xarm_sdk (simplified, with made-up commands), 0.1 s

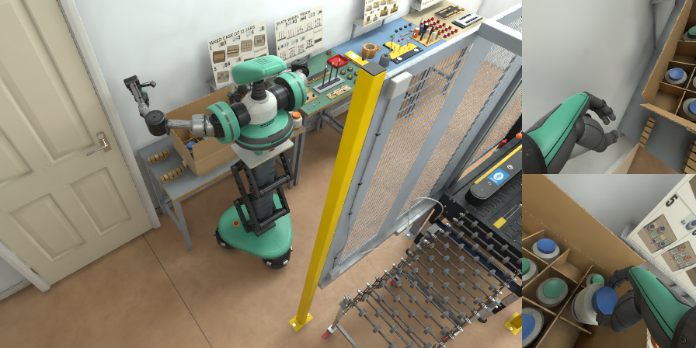R 394 -107 267, -7 1 -100, 100 0 -7, 48, tips 16 15 124, 24 78 125, 6 78 125, -10 43 56, -22 42 51. L 560 391 382, -23 13 -97, -84 48 26, 17, tips 15 -31 124, 24 -62 125, 6 -63 125, -10 -40 66, -21 -39 59. Base. Camera -1116 808 1765, 51 -37 -78, -58 -81 1
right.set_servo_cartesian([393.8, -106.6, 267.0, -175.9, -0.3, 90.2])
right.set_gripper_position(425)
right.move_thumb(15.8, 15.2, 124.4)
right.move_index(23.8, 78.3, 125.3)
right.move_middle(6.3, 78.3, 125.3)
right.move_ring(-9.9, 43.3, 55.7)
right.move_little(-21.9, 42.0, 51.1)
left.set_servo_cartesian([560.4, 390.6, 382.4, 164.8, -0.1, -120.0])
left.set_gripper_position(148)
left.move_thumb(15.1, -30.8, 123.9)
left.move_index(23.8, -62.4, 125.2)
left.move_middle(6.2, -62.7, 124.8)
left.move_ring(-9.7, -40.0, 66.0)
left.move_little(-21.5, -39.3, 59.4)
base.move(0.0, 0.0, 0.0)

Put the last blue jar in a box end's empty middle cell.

right.set_servo_cartesian([391.8, -107.0, 255.1, -175.8, -0.3, 90.1])
right.set_gripper_position(292)
right.move_thumb(17.8, 39.3, 120.1)
right.move_index(22.5, 66.5, 123.8)
right.move_middle(6.0, 66.0, 122.4)
right.move_ring(-10.2, 42.6, 55.7)
right.move_little(-21.1, 41.2, 50.9)
left.set_servo_cartesian([560.0, 391.0, 382.5, 164.8, -0.1, -120.0])
left.set_gripper_position(152)
left.move_thumb(15.2, -30.7, 124.4)
left.move_index(23.8, -62.3, 125.4)
left.move_middle(6.8, -62.6, 124.8)
left.move_ring(-9.8, -40.2, 65.8)
left.move_little(-20.9, -39.5, 58.6)
base.move(0.0, 0.1, 0.0)
